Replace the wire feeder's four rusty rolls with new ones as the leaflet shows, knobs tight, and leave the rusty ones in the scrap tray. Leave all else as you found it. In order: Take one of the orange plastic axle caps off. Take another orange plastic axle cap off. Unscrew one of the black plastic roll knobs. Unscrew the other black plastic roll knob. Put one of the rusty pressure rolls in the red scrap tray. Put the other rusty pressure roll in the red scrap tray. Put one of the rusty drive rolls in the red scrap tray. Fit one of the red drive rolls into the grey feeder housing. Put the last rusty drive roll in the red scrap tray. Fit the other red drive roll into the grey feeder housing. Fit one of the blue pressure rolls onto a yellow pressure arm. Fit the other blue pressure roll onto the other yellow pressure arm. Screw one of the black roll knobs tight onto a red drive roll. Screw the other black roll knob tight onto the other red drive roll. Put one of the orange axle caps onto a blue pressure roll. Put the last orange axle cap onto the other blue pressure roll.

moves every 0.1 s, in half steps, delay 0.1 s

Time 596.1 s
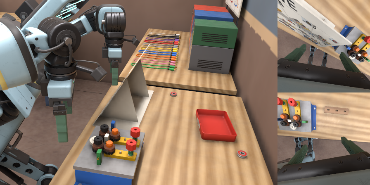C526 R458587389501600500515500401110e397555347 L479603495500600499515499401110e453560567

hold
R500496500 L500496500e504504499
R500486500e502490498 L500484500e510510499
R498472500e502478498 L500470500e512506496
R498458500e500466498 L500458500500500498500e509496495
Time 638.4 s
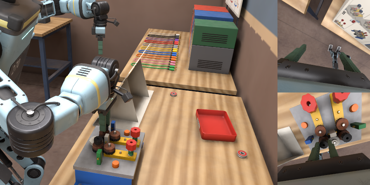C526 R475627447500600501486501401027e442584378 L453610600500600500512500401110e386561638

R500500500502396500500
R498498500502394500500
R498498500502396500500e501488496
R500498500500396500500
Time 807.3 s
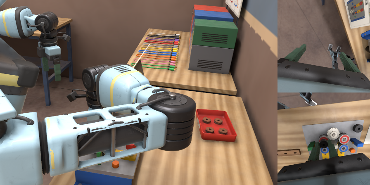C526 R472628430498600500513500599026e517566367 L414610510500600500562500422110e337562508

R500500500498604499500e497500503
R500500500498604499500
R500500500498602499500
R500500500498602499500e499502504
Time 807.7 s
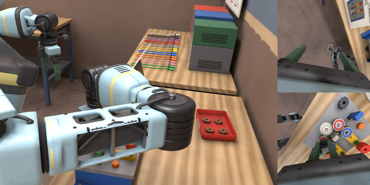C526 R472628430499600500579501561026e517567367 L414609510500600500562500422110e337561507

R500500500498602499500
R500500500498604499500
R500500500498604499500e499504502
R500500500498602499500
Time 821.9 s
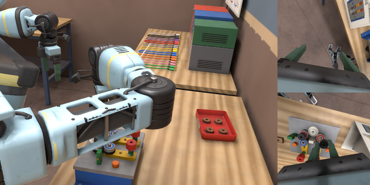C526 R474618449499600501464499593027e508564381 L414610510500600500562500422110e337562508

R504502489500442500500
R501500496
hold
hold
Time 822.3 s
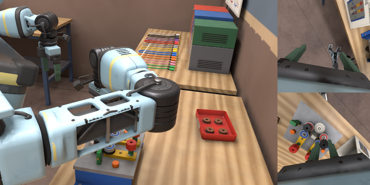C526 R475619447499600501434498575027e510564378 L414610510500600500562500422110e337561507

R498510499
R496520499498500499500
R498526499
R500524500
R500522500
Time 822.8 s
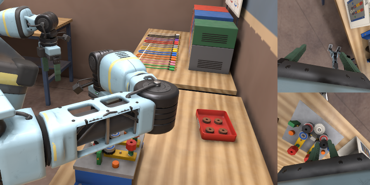C526 R474622447499600500434499575027e510566379 L414610510500600500562500422110e337561507

R500520500
R500516500
R500512500500506500500
R498506499500542500500
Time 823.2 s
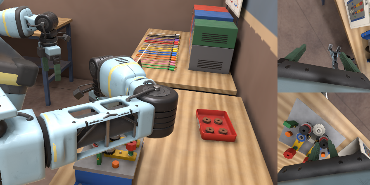C526 R475627447500600501434499575027e510568379 L414610510500600500562500422110e337561507

R498504499500582500500e499502502
R497504501500600500500
R497504501500604500500
R497504501500604500500e500506500
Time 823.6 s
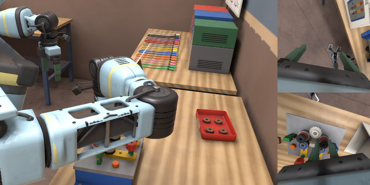C526 R475627447500600501478499598027e510569379 L414610510500600500562500422110e337561508

R497504501500602500500
R498504499502604501500
R498504499502604501500e501506498
R498504499500604500500
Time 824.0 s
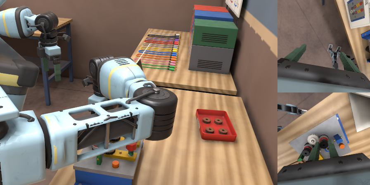C526 R475627448500600500553500585027e510570379 L414610510500600500562500422110e337562508

R498504499500606500500
R498504499502604501500e501506498
R498504499502604501500
R498504499500604500500
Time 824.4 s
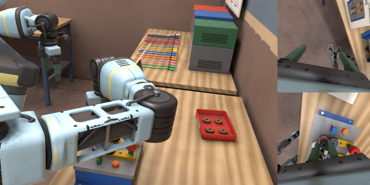C526 R475627448499600500597501524027e510571379 L414610510500600500562500422110e337561508

R498504499500604500500
R499504497500606500500e500506500
R499506497500604500500
R497506497500604500500
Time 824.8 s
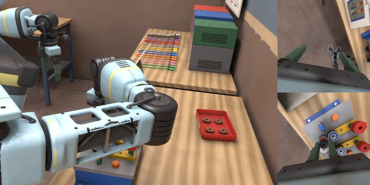C526 R475627448499600501586501448027e510573379 L414610510500600500562500422110e337562508

R497506497500604500500e498508499
R496506499500604500500
R496506499500606500500
R496506499502604501500e501512498
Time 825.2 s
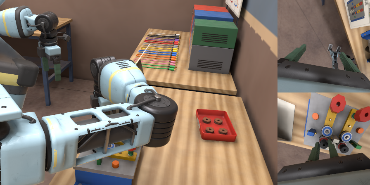C526 R476627447500600500525500403027e509574378 L414610510500600500562500422110e337561508

R496506499502604501500
R496506499500604500500
R494506498502598501500e499510497
R496506499502560501500
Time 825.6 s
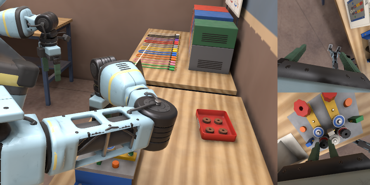C526 R476627447500600500450500414027e509576378 L414610510500600500562500422110e337562508

R496504499500522500500
hold
hold
R496506500500500500510
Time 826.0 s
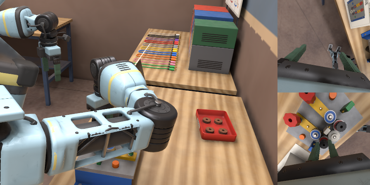C526 R476627447500600500428500430027e509576378 L414610510500600500562500422110e337561508

R496506500500500500507
R498504499
hold
R500498500500494500500
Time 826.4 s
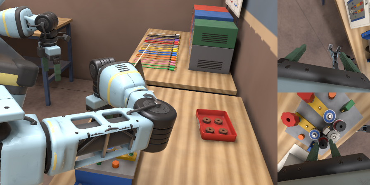C526 R475628447500600500428500430034e509577378 L414610510500600500562500422110e337561508

R500500500500456500500
R499500502500418500500
R499500502500402500500
R500500500500398500500e502488501
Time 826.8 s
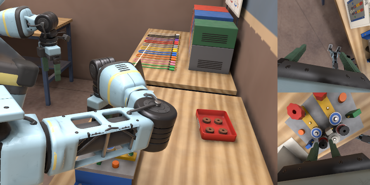C526 R475628447500600500454500411034e509576378 L414610510500600500562500422110e337561508

R500500500499396502500
R500500500497396501500
R499500502500398500500
R499500502500398500500e502488501
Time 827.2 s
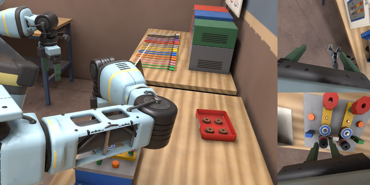C526 R475628447499600500529500404034e509575378 L414610510500600500562500422110e337561508

R500500500500398500500
R501500498500398500500
R501500498500396500500
R500500500498396499500e499488502
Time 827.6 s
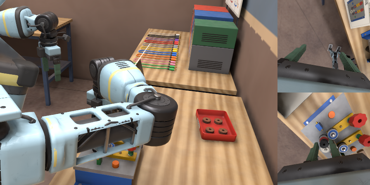C526 R475628447499600501587501452034e510573378 L414610510500600500562500422110e337561508

R500500500498396499500
R499498502500398500500
R500500500500398500500
R500500500500398500500e502492501
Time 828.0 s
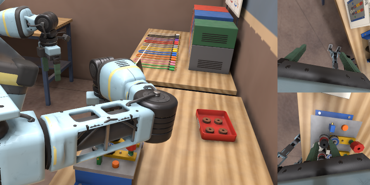C526 R475627447499600500596500528034e510571379 L414610510500600500562500422110e337561508

R500500500500396500500
R500500500498396499500
R500498500500398500500
R500500500500398500500e500492500
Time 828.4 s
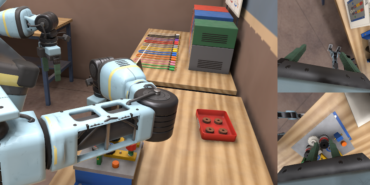C526 R475627447500600500549500587034e510570379 L414610510500600500562500422110e337562508

R500500500500398500500
R500500500500398500500
R500502500498398499500
R500500500500396500500e499492502
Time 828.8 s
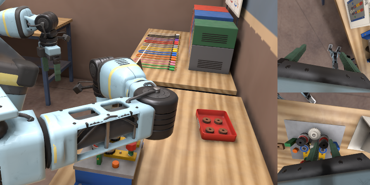C526 R475627447499600501475499597034e510569379 L414610510500600500562500422110e337561508

R500500500500396500500
R501500498500396500500
R500500500500396500500
R500500500500404500500
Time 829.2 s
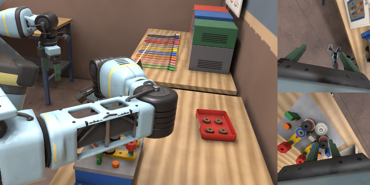C526 R475627447500600501414499550034e510568379 L414610510500600500562500422110e337561508

R500500500500440500500e499492502
hold
hold
hold
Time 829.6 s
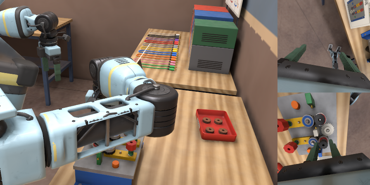C526 R475627447500600501400499507034e510567379 L414610510500600500562500422110e337561508

R500500500500500500466
hold
hold
hold
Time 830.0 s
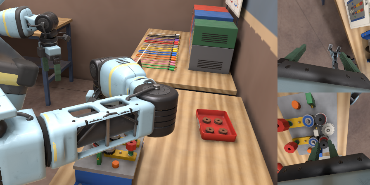C526 R475627447500600501400500507026e510567379 L414610510500600500562500422110e337561508

R498500499500508500500
R498500499499544502500
R498500499499582502500
R498500499500600500500
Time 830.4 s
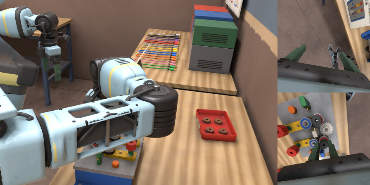C526 R475627447500600501404499529026e510568379 L414610510500600500562500422110e337561508

R498500499502602501500e500500500
R498500499502604501500
R500500500502602501500
R500500500502602501500e500504500
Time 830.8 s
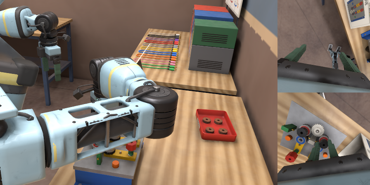C526 R475627447500600501451499587026e510568379 L414610510500600500562500422110e337561507

R500500500502604501500
R500500500502604501500
R500500500502602501500e503502499
R500500500502604501500
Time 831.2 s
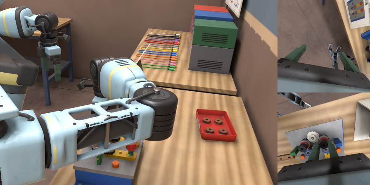C526 R475627447499600500527500596026e510570379 L414610511500600500562500422110e337561507

R500500500502604501500
R500500500500604500500
R498500499500602500500e501502498
R498500499500602500500
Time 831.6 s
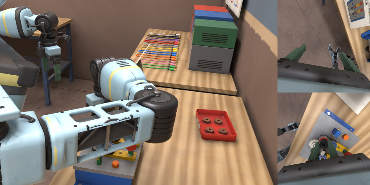C526 R475627448499600500587501550026e510571379 L414610510500600500562500422110e337562508

R498500499500604500500
R498500499500602500500
R498500499500604500500e501500498
R498500499500604500500
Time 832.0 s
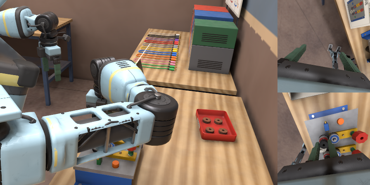C526 R475628448499600501597501475026e510573379 L414610510500600500562500422110e337562508

R498500499500602500500
R498500499500602500500
R498500499500604500500
R498500499500604500500e498504499
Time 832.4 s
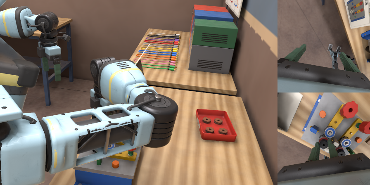C526 R475628447499600501551501414026e510574378 L414610510500600500562500422110e337562508

R498500499500602500500
R498500499500602500500
R498500499500602500500e500508500
R498500499500604500500
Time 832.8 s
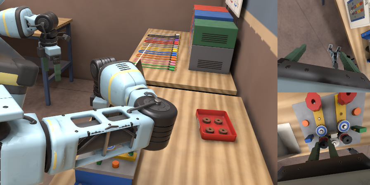C526 R475628447499600501476500403026e509576378 L414610510500600500562500422110e337561508

R498500499500596500500
R497500501500560500500
R497500501500522500500
hold
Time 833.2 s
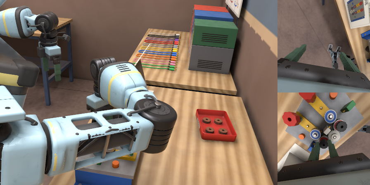C526 R475628447499600500428500430026e509578378 L414610510500600500562500422110e337561508

hold
R497500501500498500510
R497500501502498501508
hold
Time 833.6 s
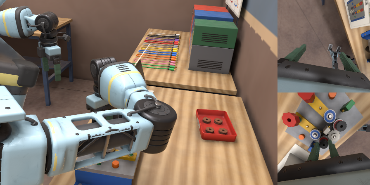C526 R475628447499600500428500431035e509578378 L414610510500600500562500422110e337561508

hold
R501500498500492500500
R500500500498456499500e502488501
R500500500498418499500
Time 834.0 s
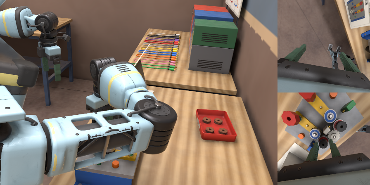C526 R475628447499600501433500426034e509578378 L414610510500600500562500422110e337561508

R502500501500402500500
R500500500500398500500
R500500500500398500500e502488501
R500500500500396500500
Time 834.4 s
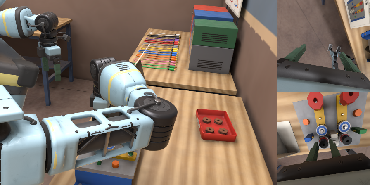C526 R475628447499600501500501400034e509576378 L414610510500600500562500422110e337562508

R500500500500398500500
R500500500500398500500
R500500500500396500500e500488500
R500500500500396500500
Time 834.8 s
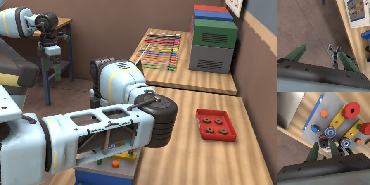C526 R475628447499600501570501429034e510574378 L414610510500600500562500422110e337562508

R500498500500398500500
R500500500500398500500
R502498501500398500500e502490501
R500500500500398500500
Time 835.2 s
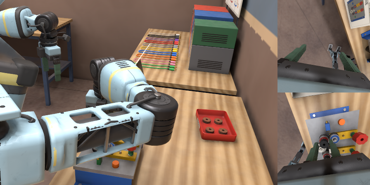C526 R475627447499600501600501499034e510572378 L414610510500600500562500422110e337561508

R500500500501396498500
R500500500501396498500
R500500500498398499500e499490502
R500500500498398499500
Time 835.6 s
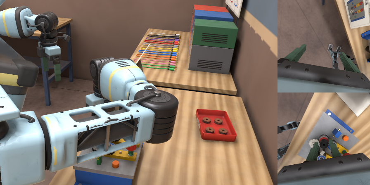C526 R475627447499600501572500569034e510571378 L414610510500600500562500422110e337561508

R500500500500398500500
R500500500500398500500
R500500500500398500500e500490500
R500498500500396500500
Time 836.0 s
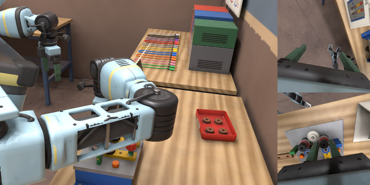C526 R475628447499600501503500600034e510570379 L414610510500600500562500422110e337561508

R500498500500396500500
R500502500500396500500
R500500500500398500500
R500500500500398500500e502492501
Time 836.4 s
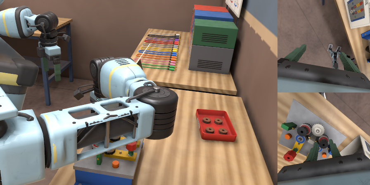C526 R475627447499600501432499573034e510569379 L414610510500600500562500422110e337561507

R500500500500398500500
R500500500500404500500
R500498500500440500500
R500500500500480500500
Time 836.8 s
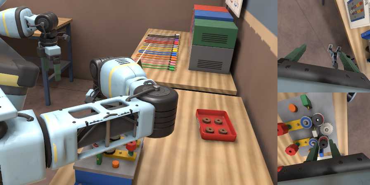C526 R475627447499600501401499511034e510568379 L414610510500600500562500422110e337562508

hold
hold
R500500500500500500466
hold
hold
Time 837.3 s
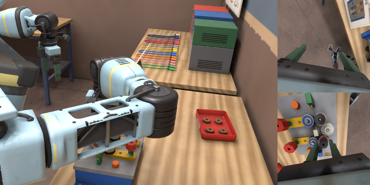C526 R475627447499600501400499507029e510568379 L414610510500600500562500422110e337562508

hold
R498500499500508500500
R498500499500544500500
R500500500500580500500e500498500
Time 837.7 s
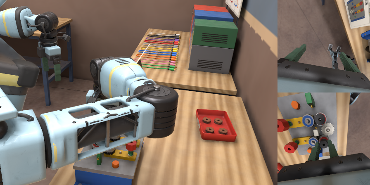C526 R475627447499600501400499509026e510568379 L414610510500600500562500422110e337562508

R500500500500600500500
R500500500500604500500
R500500500502602501500e501502498
R500500500502602501500
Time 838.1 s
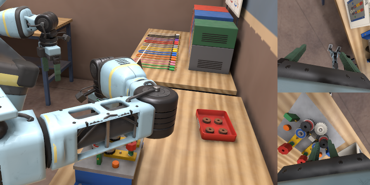C526 R475627447499600500428499570026e510569379 L414610510500600500562500422110e337562508

R500500500500604500500
R500500500500604500500e500502500
R500500500502602501500
R500500500502602501500
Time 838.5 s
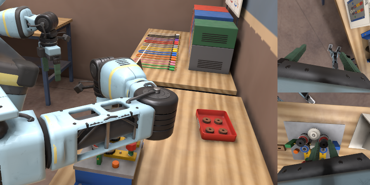C526 R475627447499600501498499600026e510569379 L414610510500600500562500422110e337561508

R500500500500604500500e501504498
R500500500502604501500
R500500500502604501500
R500500500500604500500e500504500
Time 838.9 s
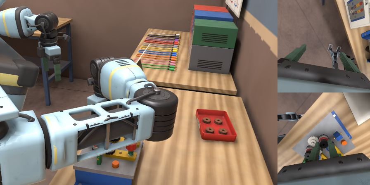C526 R475627447499600501568500573026e510570379 L414610510500600500562500422110e337562508

R500500500500602500500
R498500499500604500500
R498500499500604500500e498504499
R498500499500602500500
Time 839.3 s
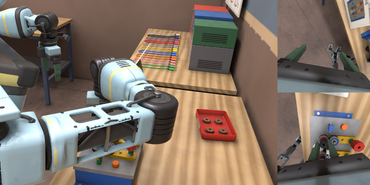C526 R475627447499600501600501503026e510572378 L414610510500600500562500422110e337562508

R498500499500602500500
R498500499500602500500e500506500
R498500499500602500500
R498500499500604500500
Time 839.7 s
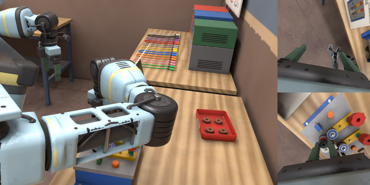C526 R475627447499600501574501433026e510573378 L414610510500600500562500422110e337561508

R498500499500604500500e500506500
R498500499500604500500
R498500499500604500500
R498500499500604500500e498508499
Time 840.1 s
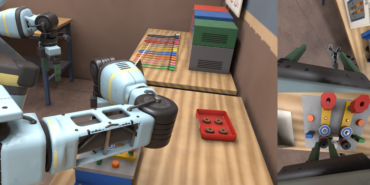C526 R475628447499600501505501400026e510575378 L414610510500600500562500422110e337562508

R498500499500604500500
R498500499500596500500
R498500499500560500500
hold
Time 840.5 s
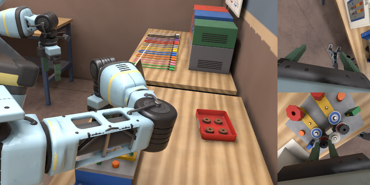C526 R475628447499600501435500424026e509577378 L414610510500600500562500422110e337561508

hold
R498500499500500500500
hold
hold
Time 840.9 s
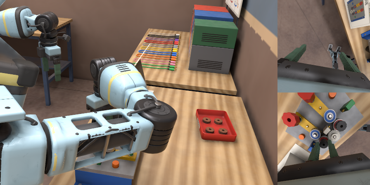C526 R475628447499600501428500431026e509578378 L414610510500600500562500422110e337561508

R498500499500498500510
R498500499500498500507
R500500500500492500500
R502500501500456500500e502490501
